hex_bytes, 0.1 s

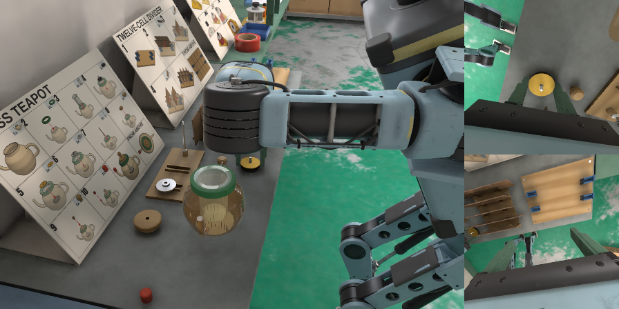R 118 336 1176, 0 100 0, 23 0 97, 110. L 45 587 799, 0 100 0, -100 0 6, 48. Base. Camera 1409, 0 58 82, 100 0 0

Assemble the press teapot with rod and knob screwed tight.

8008008008008008000008008008008008008006C8800800800
